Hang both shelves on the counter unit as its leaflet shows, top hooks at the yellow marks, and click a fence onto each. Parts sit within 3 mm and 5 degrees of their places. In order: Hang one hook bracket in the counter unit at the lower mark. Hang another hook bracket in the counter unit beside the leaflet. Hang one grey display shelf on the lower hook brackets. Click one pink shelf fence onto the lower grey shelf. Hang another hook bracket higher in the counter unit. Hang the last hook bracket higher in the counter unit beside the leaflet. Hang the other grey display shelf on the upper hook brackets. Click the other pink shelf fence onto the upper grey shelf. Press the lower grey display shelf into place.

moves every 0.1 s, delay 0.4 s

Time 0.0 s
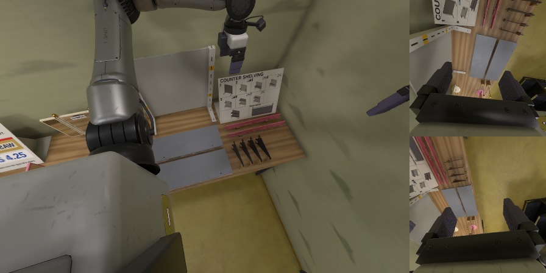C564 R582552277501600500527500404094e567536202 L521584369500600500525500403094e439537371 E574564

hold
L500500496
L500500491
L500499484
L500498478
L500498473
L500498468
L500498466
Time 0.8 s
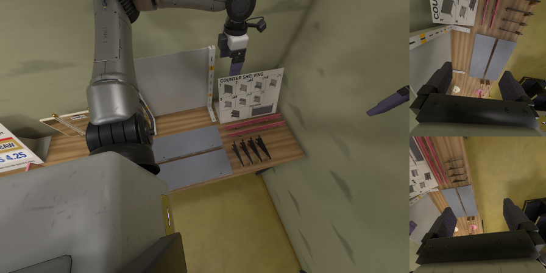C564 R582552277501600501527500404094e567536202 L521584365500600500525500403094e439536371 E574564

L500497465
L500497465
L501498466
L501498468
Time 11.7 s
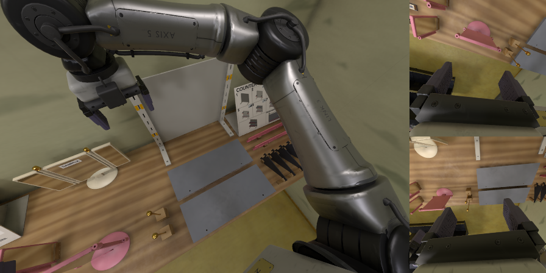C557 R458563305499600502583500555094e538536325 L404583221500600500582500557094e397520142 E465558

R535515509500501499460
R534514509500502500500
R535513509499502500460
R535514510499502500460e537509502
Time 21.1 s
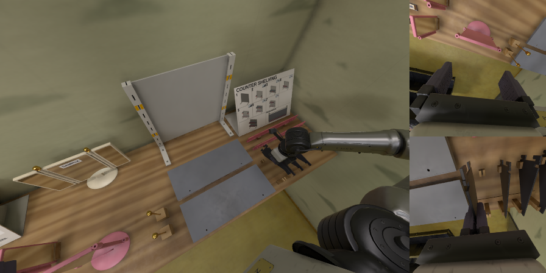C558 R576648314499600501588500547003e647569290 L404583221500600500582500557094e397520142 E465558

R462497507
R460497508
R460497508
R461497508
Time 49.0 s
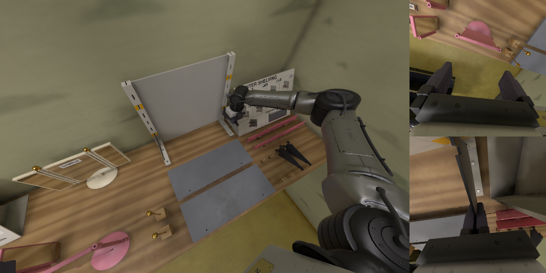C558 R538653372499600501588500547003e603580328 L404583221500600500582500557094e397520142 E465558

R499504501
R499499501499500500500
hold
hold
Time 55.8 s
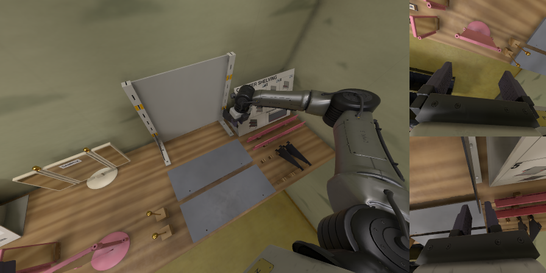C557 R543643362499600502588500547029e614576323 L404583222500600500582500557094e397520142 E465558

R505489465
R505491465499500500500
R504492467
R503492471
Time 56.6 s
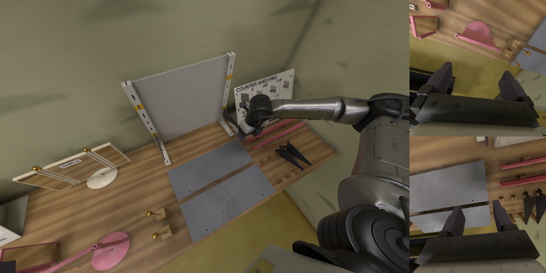C558 R548633333499600502588500547066e627572314 L404583221500600500582500557094e397520142 E465558

hold
hold
hold
hold
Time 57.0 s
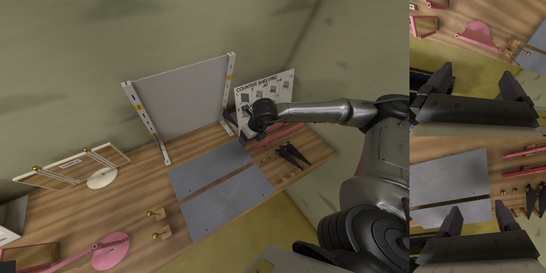C558 R549631329499600502588500547066e629572312 L404583222500600500582500557094e397520142 E465558

R498502499500501501500
R496504497499501502500
R493507495498502503500
R490509493498503504500
R486511491497503505500
R484513488496504507500
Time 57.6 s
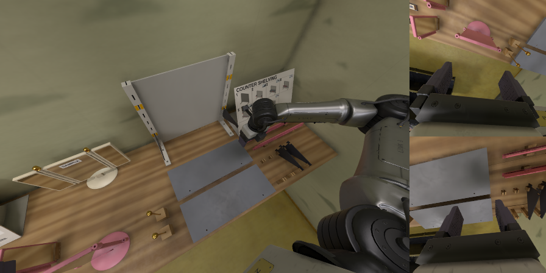C557 R548632328498600501589501546066e629572312 L404583221500600500582500557094e397520142 E465558

R482516485495506508500
R479517482493507509500
R477518478492507510500
R475519475490508510500
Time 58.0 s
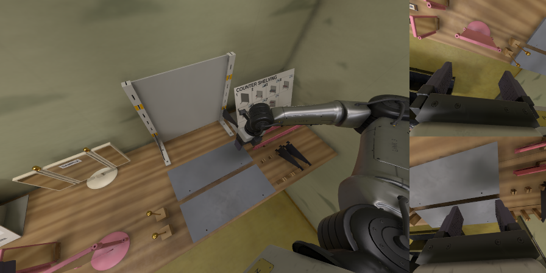C558 R542637324490599497590510541066e627574314 L404583222500600500582500557094e397520142 E465558

R474519471488510511500e492517504
R473519468487512512500
R472517464485513513500
R472515461482514513500e493523499
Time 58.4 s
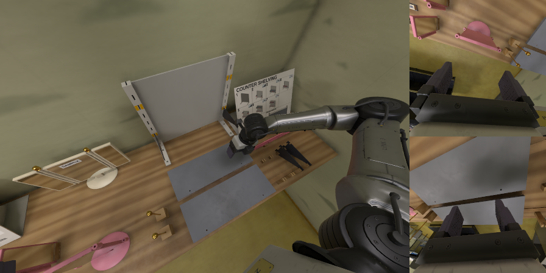C557 R533645315476596487592527529066e623578316 L404583221500600500582500557094e397520142 E465558

R472513459480515513500
R473511457478516512500
R475507456475517512500e495529494
R477503456473519512500
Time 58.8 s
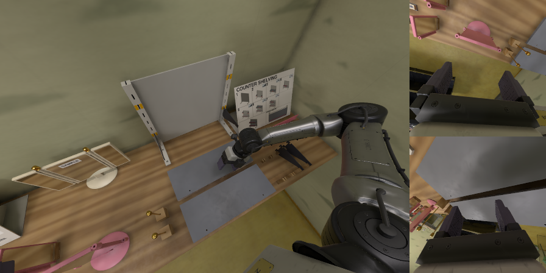C559 R522653298455585474588547499066e621588311 L402584224500600500584500554094e391522145 E465558

R479499456471520512500
R481496458469520511500
R484493461467521511500
R487489465466522511500
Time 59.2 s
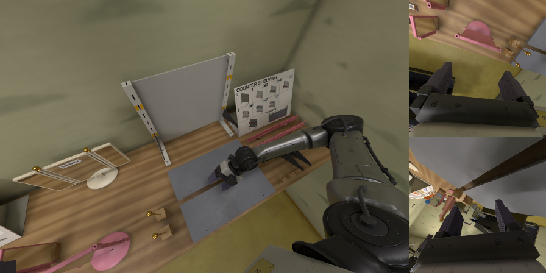C557 R511656281434563459575555462066e617599315 L404583221500600500582500557094e397521142 E465558

R492487469464521510500
R496486473463521510500e503525477
R498484480464521510500e506526470
R503485482463521510500e509525466
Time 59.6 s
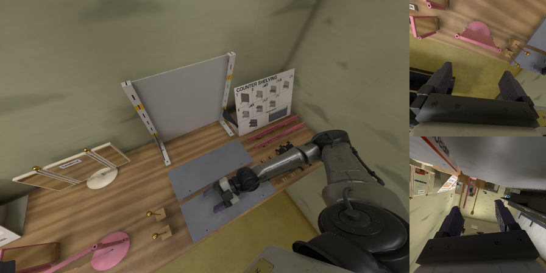C557 R504653264413530461548535420066e618614306 L404583222500600500582500557094e397520142 E465558

R507486487463521511500
R510487492464521511500e509519465
R514488496466521511500
R518491497467521511500e512513462
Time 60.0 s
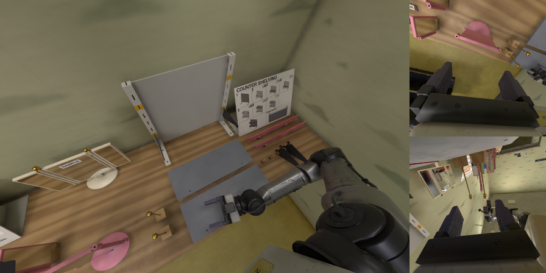C557 R504648254402501482517488402066e621624294 L404583221500600500582500557094e397520141 E465558

R520493499469520511500
R523495500471520511500e512508462
R525496501473520511500
R527498500475520511500
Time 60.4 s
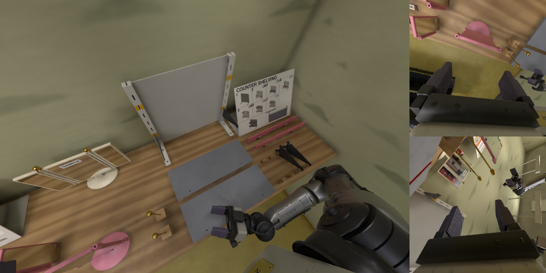C557 R510643251403485518495440420066e625631279 L404583221500600500582500557094e397521142 E465558

R527499499478519510500e510501466
R526500499481518509500
R526500498483517509500
R525500498485516508500e507497473
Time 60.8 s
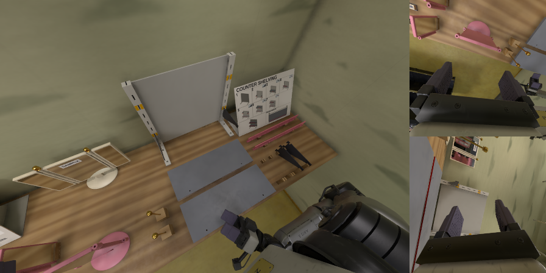C557 R520641251416485552488412455066e630633265 L404583221500600500582500557094e397520142 E465558

R523500497488515507500
R521501496490513506500
R518501496492511505500
R515500497494509504500
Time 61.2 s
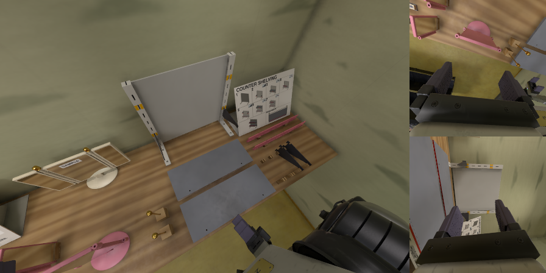C558 R531641250434492575492402483066e634632252 L404583222500600500582500557094e397520142 E465558

R512500498495507503500
R508500498496505502500e503497490
R504500499498503501500
hold
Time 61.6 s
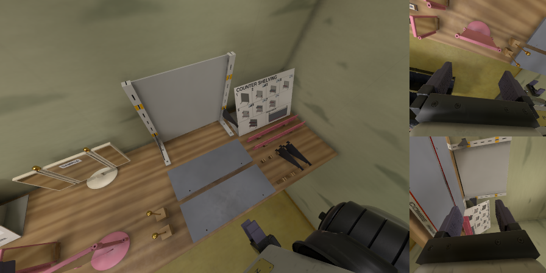C558 R539641248448498585498400496066e636631245 L404583222500600500582500557094e397520142 E465558

hold
R500501501500500500469
R499505501
R499510501
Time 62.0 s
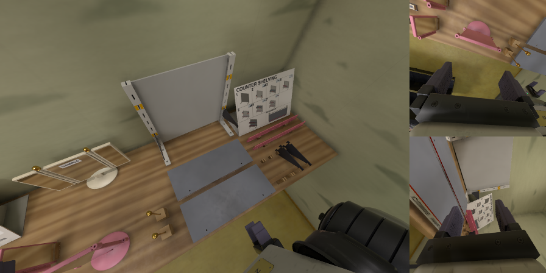C558 R542641248452500588500400500066e637630242 L404583221500600500582500557094e397520142 E465558

R499517501
R500522501
R500526502
R499529504
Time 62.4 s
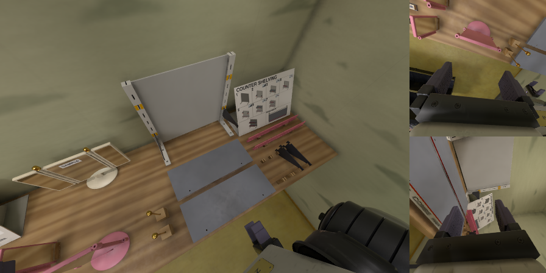C558 R541643248452500588500400500056e637630243 L404583221500600500582500557094e397520142 E465558

R499531504
R499530503
R499530502500500500500
R498529503
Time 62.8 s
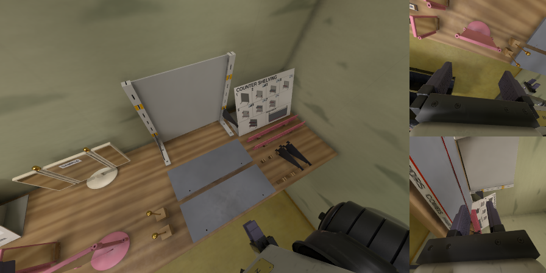C558 R541655250452500588500400500035e635633244 L404583221500600500582500557094e397520142 E465558

R498526503
R499523503500500499500
R500519502
R500513501
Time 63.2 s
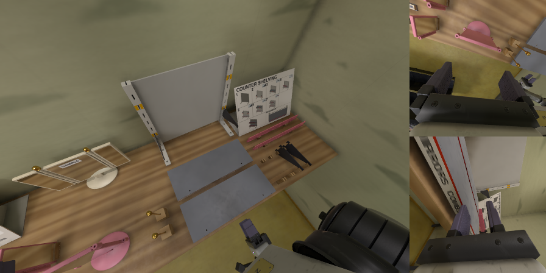C558 R541667251452499588500400499035e631636244 L404583221500600500582500557094e397520142 E465558

R500506500
R500502500
hold
hold
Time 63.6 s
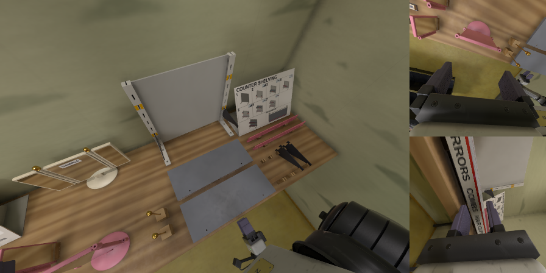C558 R540675251452500588499400499035e629638243 L404583222500600500582500557094e397520142 E465558

hold
R499499501
R498499502
R498499504500500501500e498501505
R497500505
R497500505
R498500505
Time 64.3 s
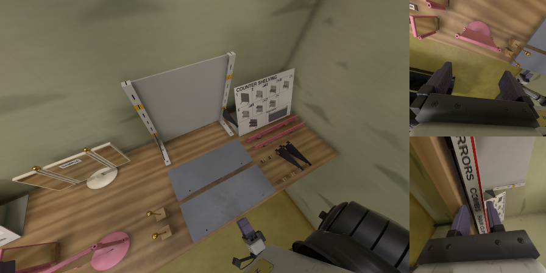C558 R540675252452500588499400499035e628639243 L404583221500600500582500557094e397520142 E465558

R498499505
R498500505
R497500505
R497500505
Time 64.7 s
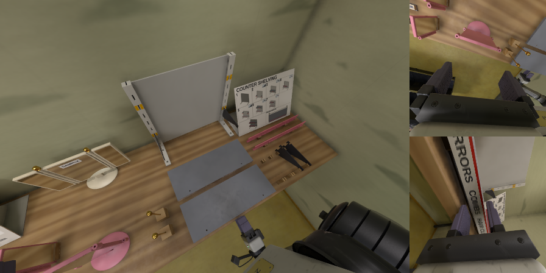C557 R539675254452499588500400499035e628639245 L404583221500600500582500557094e397520142 E465558

R497500505
R498500505
R498500506
R497500506
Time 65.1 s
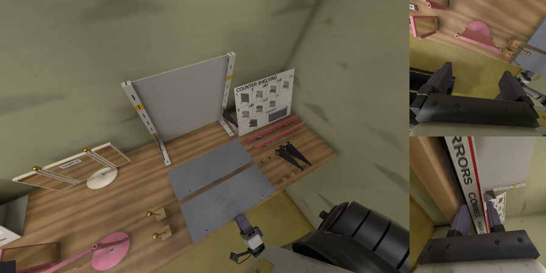C557 R538675256452500588500400500035e627640246 L404583221500600500582500557094e397520142 E465558

R497500505
R497499504
R498499503
R499500502
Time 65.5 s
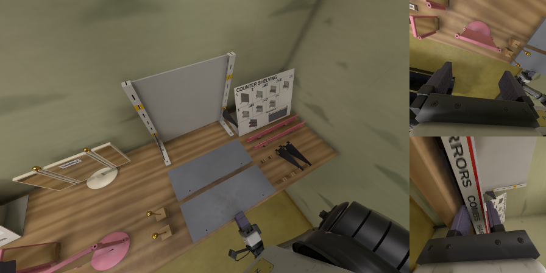C558 R537675258452500588500400500035e627640247 L404583221500600500582500557094e397520142 E465558

hold
hold
hold
hold
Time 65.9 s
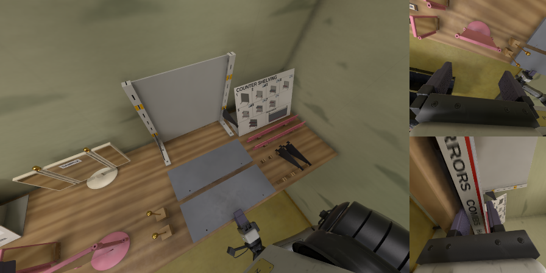C558 R536675260452499588500400499035e626640248 L404583222500600500582500557094e397520142 E465558

R500500500500500500465
hold
hold
hold
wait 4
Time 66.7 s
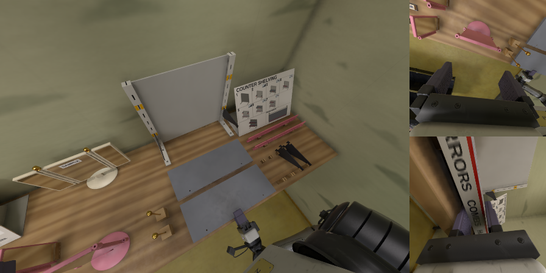C558 R536675260452500588500400499028e626640248 L404583221500600500582500557094e397520142 E465558

R500499500
R500498500
R500496500
R500495500
R500495500
R500495500
R500494501
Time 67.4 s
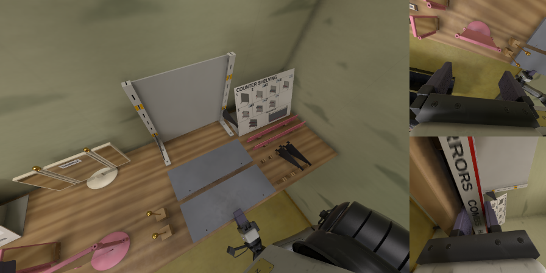C558 R536675260452500588500400500028e627640248 L404583221500600500582500557094e397520142 E465558

R500495501
R500495501
R500497500502500501500
hold
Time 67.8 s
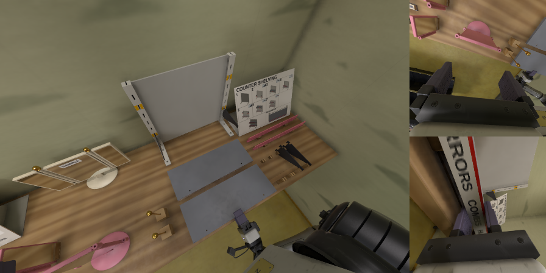C558 R536673260452501588499400501028e627639248 L404583221500600500582500557094e397520142 E465558

hold
hold
R500498501502500501500
hold
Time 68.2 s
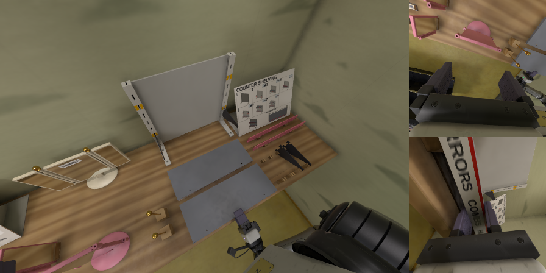C558 R536672260452501588500400500028e627639248 L404583221500600500582500557094e397520142 E465558

hold
R500494500
R500489500
R500482500
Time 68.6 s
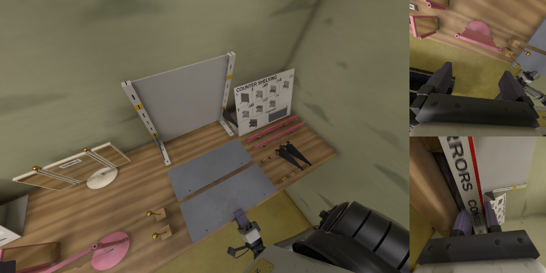C558 R536672260452500588500400500028e627639248 L404583221500600500582500557094e397520142 E465558

R499476501502500501500
R499473501
R499472503e504495505
R498474506
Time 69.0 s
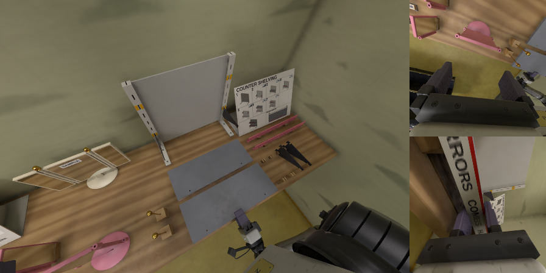C558 R536668260452500588500400500028e629638248 L404583221500600500582500557094e397520142 E465558

R495477510
R493480515502500501500
R491482519
R490485523
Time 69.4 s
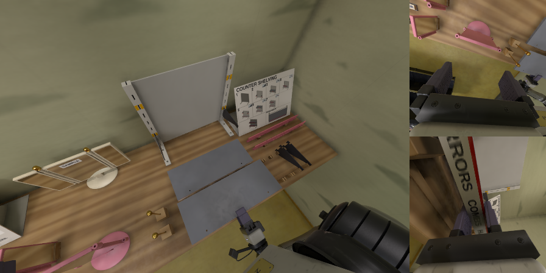C558 R535657261452500588500400500028e631636250 L404583221500600500582500557094e397520142 E465558

R490487525
R489488526
R489488526e492504516
R489487525
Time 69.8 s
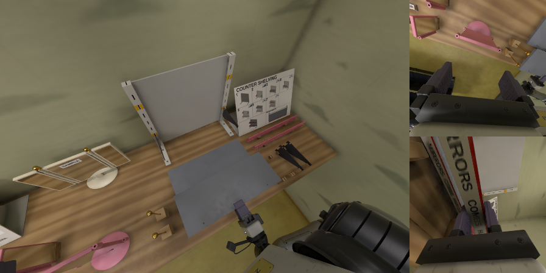C558 R531649270452500588500400499028e630636254 L404583222500600500582500557094e397520142 E465558

R489488525
R490489523
R491490520
R493492516
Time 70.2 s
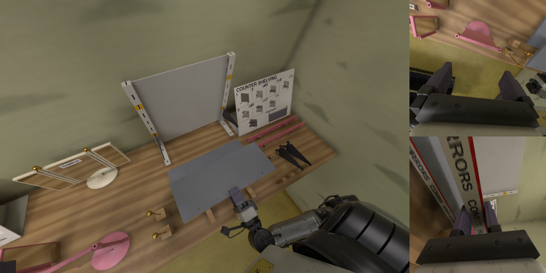C558 R526645280452500588500400499028e627637260 L404583222500600500582500557094e397521142 E465558

R495494512
R497496506
hold
hold
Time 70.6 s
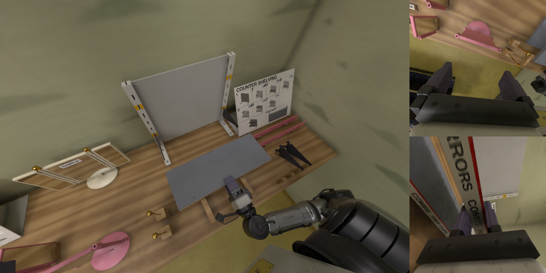C558 R522642288452500588500400499028e625638265 L404583221500600500582500557094e397520142 E465558

hold
R498499505e497500506
R496499510
R494498516
R492498520
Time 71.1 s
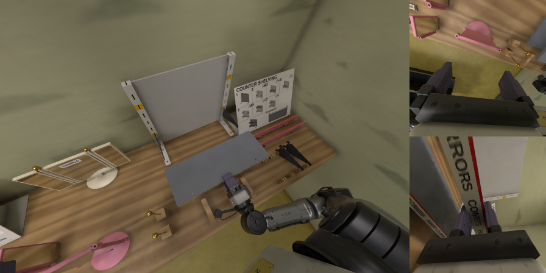C558 R521641290452499588500400499028e624638266 L404583221500600500582500557094e397520142 E465558

R490498523
R488498524502501501500
R488498525
R488499524
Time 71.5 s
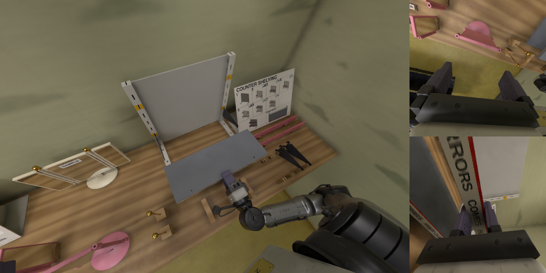C558 R519641295452499588500400499028e622639270 L404583221500600500582500557094e397520142 E465558

R488499525e489500516
R488498525
R488498525
R488500525
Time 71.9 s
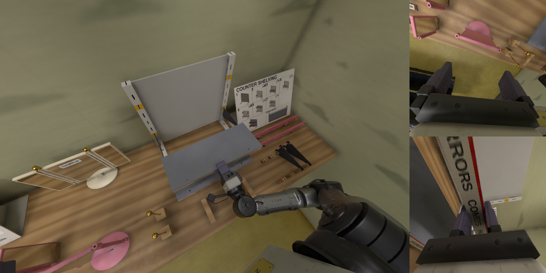C558 R514641305453499588500400499028e617640275 L404583221500600500582500557094e397520142 E465558

R488499525
R488498525
R488498526
R489498526
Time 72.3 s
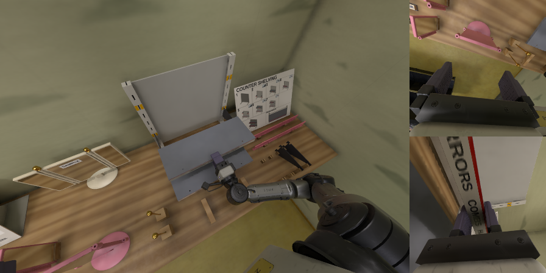C558 R509642316452499588500400499028e612640281 L404583221500600500582500557094e397520142 E465558

R490497523
R490497520e490498512
R492498516
R494498512
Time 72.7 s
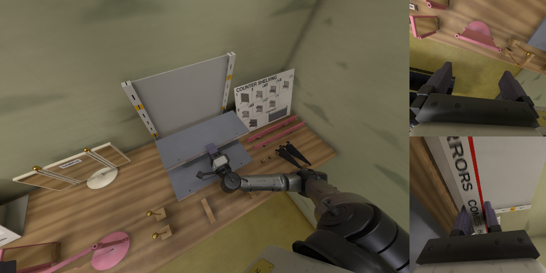C558 R503642327452499588500400499028e607641286 L404583221500600500582500557094e397520142 E465558

hold
R499498501
hold
R500498501
